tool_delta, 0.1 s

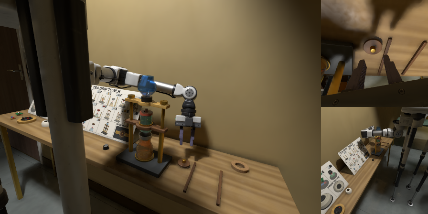R 138 335 606, -2 94 -34, 100 0 -7, 35. Base. Camera 432, 2 28 96, 100 -6 0

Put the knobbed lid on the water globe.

R503497519500500500503 B500500500
